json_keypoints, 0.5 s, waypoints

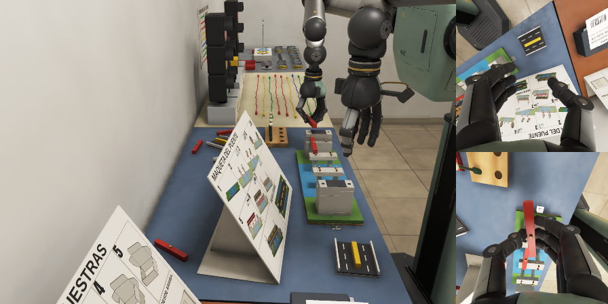R 359 -223 144, 0 0 -100, -99 -12 0, 9, tips 0 -16 145, 23 11 146, 0 11 146, -23 10 146. L 402 352 303, 0 0 -100, 64 77 1, 54, tips 0 36 145, 23 -36 147, 0 -35 146, -23 -35 146. Base. Camera 678 1082 636, -1 -90 -43, -100 2 -3
{"right": {"points": [358.7, -222.3, 264.5, 373.0, -220.9, 144.5, 344.6, -224.4, 144.5], "thumb": [0.0, -15.7, 144.5], "index": [23.0, 11.0, 146.4], "middle": [0.0, 10.6, 146.3], "ring": [-23.0, 10.4, 146.3]}, "left": {"points": [401.3, 351.5, 422.8, 425.5, 380.1, 303.0, 378.3, 323.6, 302.6], "thumb": [0.0, 36.5, 144.9], "index": [23.0, -35.6, 146.8], "middle": [0.0, -34.9, 146.3], "ring": [-23.0, -34.5, 146.5]}, "base": [0.0, 0.0, 0.000]}

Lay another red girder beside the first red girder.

{"right": {"points": [332.5, -119.4, 262.5, 342.7, -120.1, 142.6, 322.7, -118.7, 142.5], "thumb": [0.0, 0.7, 137.3], "index": [23.0, 3.2, 143.6], "middle": [0.0, 1.9, 142.6], "ring": [-23.0, 1.9, 142.7]}, "left": {"points": [401.4, 352.0, 422.8, 425.8, 380.7, 303.0, 378.2, 323.7, 302.7], "thumb": [0.0, 37.6, 145.0], "index": [23.0, -35.2, 146.8], "middle": [0.0, -35.5, 146.4], "ring": [-23.0, -34.4, 146.6]}}
